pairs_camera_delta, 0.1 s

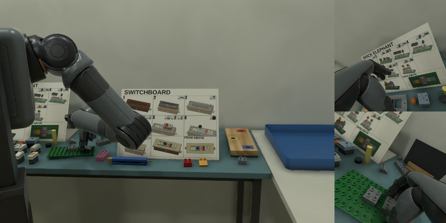R -370 152 1328, -22 94 24, -17 -28 94, 25, tips 16 26 123, 25 68 124, 6 67 124, -14 43 56. L -648 -97 1303, 3 96 27, 38 24 -89, 96, tips 17 13 122, 29 -106 123, 6 -107 125, -18 -107 121. Base. Camera 1286, -3 -96 -27

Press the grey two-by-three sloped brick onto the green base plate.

R: position x=+1 y=+1 z=+1 rotation rx=+0.0 ry=+0.1 rz=+0.0 grip=-15 thumb thumb_x=+5 thumb_y=+39 thumb_z=-17 index index_x=-2 index_y=-20 index_z=-7 middle middle_x=+0 middle_y=-19 middle_z=-8 ring ring_x=+0 ring_y=+0 ring_z=+0 | L: position x=+0 y=+0 z=+0 | base forward=+0 left=+0 turn_left=+0.0
